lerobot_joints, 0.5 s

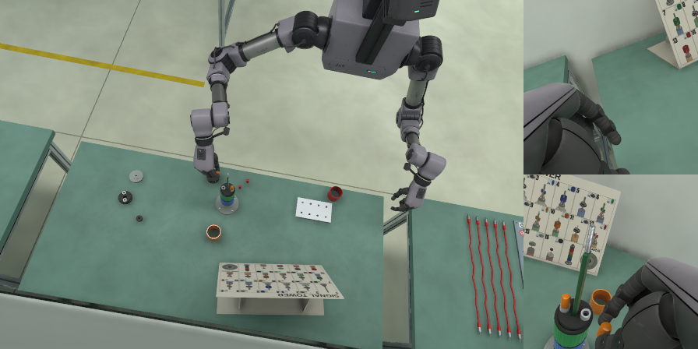R joints 5 57 107 64 -65 22, 508 -449 230, -1 32 -95, 100 -4 -2, 0, tips 14 35 125, 21 58 126, 5 44 69, -12 41 61, -27 38 55. L joints 1 16 122 23 -83 23, 469 278 159, -1 -30 -95, -99 -10 4, 14, tips 15 -26 125, 22 -67 126, 5 -43 74, -11 -40 66, -27 -37 59. Torso joints 481. Base. Camera 1042 -317 1452, -42 3 -91, -15 98 10
{"right_j1.pos": 5.2, "right_j2.pos": 56.6, "right_j3.pos": 106.6, "right_j4.pos": 63.8, "right_j5.pos": -64.6, "right_j6.pos": 22.5, "right_grip.pos": 0, "right_thumb_x.pos": 14.3, "right_thumb_y.pos": 35.3, "right_thumb_z.pos": 124.7, "right_index_x.pos": 21.4, "right_index_y.pos": 58.0, "right_index_z.pos": 126.0, "right_middle_x.pos": 5.0, "right_middle_y.pos": 43.5, "right_middle_z.pos": 68.7, "right_ring_x.pos": -11.5, "right_ring_y.pos": 41.4, "right_ring_z.pos": 60.6, "right_little_x.pos": -27.3, "right_little_y.pos": 38.4, "right_little_z.pos": 55.4, "left_j1.pos": 0.9, "left_j2.pos": 16.1, "left_j3.pos": 121.8, "left_j4.pos": 23.4, "left_j5.pos": -83.2, "left_j6.pos": 22.7, "left_grip.pos": 15, "left_thumb_x.pos": 15.2, "left_thumb_y.pos": -26.1, "left_thumb_z.pos": 124.6, "left_index_x.pos": 22.3, "left_index_y.pos": -67.0, "left_index_z.pos": 125.6, "left_middle_x.pos": 5.0, "left_middle_y.pos": -43.3, "left_middle_z.pos": 74.0, "left_ring_x.pos": -11.3, "left_ring_y.pos": -40.1, "left_ring_z.pos": 66.1, "left_little_x.pos": -27.0, "left_little_y.pos": -37.3, "left_little_z.pos": 59.0, "t1.pos": 480.9, "forward.pos": 0.0, "left.pos": 0.0, "turn_left.pos": 0.0}

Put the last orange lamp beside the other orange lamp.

{"right_j1.pos": 16.1, "right_j2.pos": 45.2, "right_j3.pos": 99.7, "right_j4.pos": 52.8, "right_j5.pos": -73.7, "right_j6.pos": 21.7, "right_grip.pos": 0, "right_thumb_x.pos": 15.7, "right_thumb_y.pos": 40.6, "right_thumb_z.pos": 122.8, "right_index_x.pos": 20.4, "right_index_y.pos": 52.2, "right_index_z.pos": 124.2, "right_middle_x.pos": 5.0, "right_middle_y.pos": 43.5, "right_middle_z.pos": 68.6, "right_ring_x.pos": -11.4, "right_ring_y.pos": 41.4, "right_ring_z.pos": 60.5, "right_little_x.pos": -27.1, "right_little_y.pos": 38.5, "right_little_z.pos": 55.4, "left_j1.pos": 0.9, "left_j2.pos": 16.3, "left_j3.pos": 121.8, "left_j4.pos": 23.6, "left_j5.pos": -83.1, "left_j6.pos": 22.8, "left_grip.pos": 15, "left_thumb_x.pos": 15.3, "left_thumb_y.pos": -26.1, "left_thumb_z.pos": 124.6, "left_index_x.pos": 22.5, "left_index_y.pos": -67.1, "left_index_z.pos": 125.6, "left_middle_x.pos": 5.0, "left_middle_y.pos": -43.3, "left_middle_z.pos": 74.1, "left_ring_x.pos": -11.4, "left_ring_y.pos": -40.4, "left_ring_z.pos": 66.1, "left_little_x.pos": -27.3, "left_little_y.pos": -37.2, "left_little_z.pos": 59.1, "t1.pos": 480.9, "forward.pos": 0.1, "left.pos": -0.1, "turn_left.pos": 0.0}
